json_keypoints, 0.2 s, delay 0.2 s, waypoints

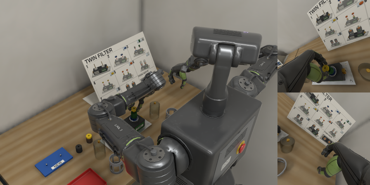R 426 -411 953, 0 1 -100, 100 -2 0, 42, tips 15 18 125, 23 75 125, 6 75 125, -10 40 66, -21 39 60. L 461 -132 948, 1 0 -100, -94 -33 -1, 19, tips 15 -28 124, 24 -63 125, 6 -62 125, -10 -43 56, -22 -42 50. Base. Camera -261 610 1862, 53 -57 -62, -73 -69 1
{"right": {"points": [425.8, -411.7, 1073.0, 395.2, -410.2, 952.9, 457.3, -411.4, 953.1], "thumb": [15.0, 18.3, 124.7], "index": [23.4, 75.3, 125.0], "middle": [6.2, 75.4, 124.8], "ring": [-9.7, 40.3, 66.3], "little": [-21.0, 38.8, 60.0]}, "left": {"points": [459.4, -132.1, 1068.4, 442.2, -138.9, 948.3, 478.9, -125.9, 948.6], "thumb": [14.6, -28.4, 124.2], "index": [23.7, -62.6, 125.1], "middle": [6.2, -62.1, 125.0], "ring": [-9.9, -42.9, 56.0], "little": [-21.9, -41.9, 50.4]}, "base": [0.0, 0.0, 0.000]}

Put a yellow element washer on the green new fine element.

{"right": {"points": [425.9, -411.5, 1073.0, 395.1, -409.9, 952.9, 457.6, -411.1, 953.1], "thumb": [15.2, 18.0, 123.7], "index": [23.4, 75.8, 125.0], "middle": [6.1, 75.4, 124.7], "ring": [-9.7, 40.4, 66.3], "little": [-20.8, 38.7, 60.0]}, "left": {"points": [459.2, -131.9, 1053.8, 448.8, -136.3, 933.7, 471.9, -128.1, 933.9], "thumb": [15.6, -38.9, 121.2], "index": [22.6, -57.6, 124.1], "middle": [6.1, -58.0, 123.3], "ring": [-10.1, -42.7, 55.9], "little": [-21.4, -41.5, 50.7]}, "base": [-0.4, 0.1, 0.000]}
